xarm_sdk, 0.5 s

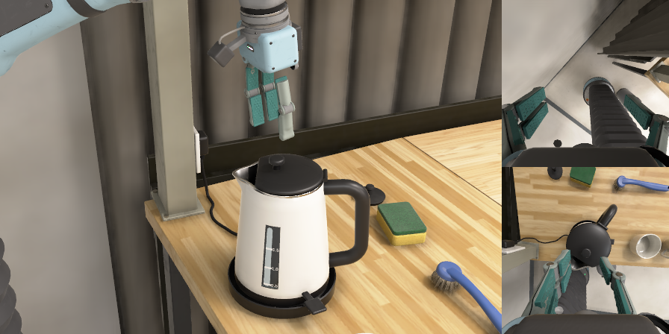R 368 -505 1218, 10 -7 -99, -59 -81 0, 50. L 551 212 1298, 0 0 -100, 0 -100 0, 120. Camera -447 -845 1654, 78 36 -51, 42 -91 0
right.set_servo_cartesian([368.4, -504.8, 1217.7, -179.9, -6.9, -36.2])
right.set_gripper_position(354)
left.set_servo_cartesian([551.0, 212.2, 1298.1, 180.0, 0.0, 0.0])
left.set_gripper_position(850)

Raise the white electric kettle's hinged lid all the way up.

right.set_servo_cartesian([375.0, -510.0, 1170.3, -180.3, -7.1, -36.2])
right.set_gripper_position(311)
left.set_servo_cartesian([551.3, 211.8, 1298.1, 180.0, 0.0, 0.0])
